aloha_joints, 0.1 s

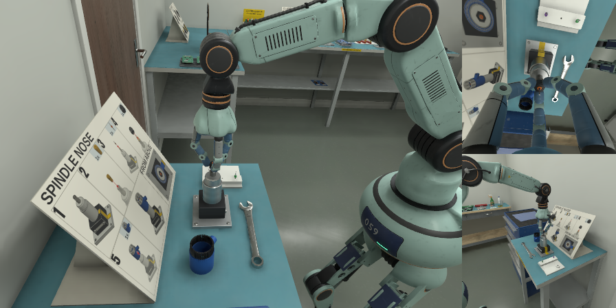R joints 16 28 73 3 70 -159, 543 -149 164, 1 1 -100, -80 61 0, 14, tips 0 -14 147, 13 8 147, -13 8 147. Torso joints 254. Camera 735 379 553, -34 -77 -54, -93 37 7
[0.275, 0.487, 1.280, 0.053, 1.221, -2.781, 0.10, 0.000, -0.014, 0.147, 0.013, 0.008, 0.147, -0.013, 0.008, 0.147, 0.254]

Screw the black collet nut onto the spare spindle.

[0.275, 0.488, 1.281, 0.052, 1.219, -2.667, 0.00, 0.000, -0.012, 0.145, 0.008, 0.005, 0.144, -0.007, 0.004, 0.144, 0.254]
